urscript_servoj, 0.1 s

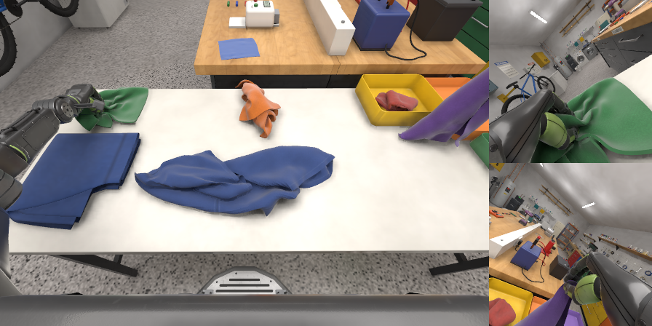R joints 103 77 -70 63 85 -49 -8, 563 -637 407, 56 -10 -82, 81 -14 57, 0, tips 16 43 123, 21 57 125, 5 58 125, -12 53 122, -28 55 109. L joints 63 47 -69 39 80 -12 -1, 705 525 39, 45 8 -89, -88 -15 -46, 8, tips 15 -30 123, 20 -48 124, 4 -58 124, -13 -61 121, -28 -49 109. Torso joints 381. Base. Head 0 55. Camera 94 -2 539, 57 0 -82, 0 -100 0
servoj([1.7936, 1.3431, -1.2148, 1.1038, 1.4902, -0.8580, -0.1388]) # right
rq_move(255) # right
set_thumb([0.016, 0.043, 0.123]) # right
set_index([0.021, 0.057, 0.125]) # right
set_middle([0.005, 0.058, 0.125]) # right
set_ring([-0.012, 0.053, 0.122]) # right
set_little([-0.028, 0.055, 0.109]) # right
servoj([1.0938, 0.8265, -1.2106, 0.6808, 1.3927, -0.2023, -0.0231]) # left
rq_move(233) # left
set_thumb([0.015, -0.030, 0.123]) # left
set_index([0.020, -0.048, 0.124]) # left
set_middle([0.004, -0.058, 0.124]) # left
set_ring([-0.013, -0.061, 0.121]) # left
set_little([-0.028, -0.049, 0.109]) # left
set_torso([0.381])
set_base([0.000, 0.000, 0.0000])
set_head([-0.0008, 0.9597])

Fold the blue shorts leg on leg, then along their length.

servoj([1.7897, 1.3446, -1.2168, 1.1097, 1.4777, -0.8534, -0.1219]) # right
set_thumb([0.016, 0.048, 0.121]) # right
set_index([0.021, 0.052, 0.123]) # right
set_middle([0.005, 0.057, 0.124]) # right
servoj([1.0907, 0.8186, -1.2065, 0.6661, 1.4245, -0.1996, -0.0613]) # left
rq_move(254) # left
set_thumb([0.016, -0.037, 0.121]) # left
set_index([0.020, -0.041, 0.121]) # left
set_middle([0.004, -0.056, 0.124]) # left
set_ring([-0.013, -0.060, 0.121]) # left
set_little([-0.027, -0.049, 0.109]) # left
set_torso([0.382])
set_base([0.000, 0.000, 0.0002])
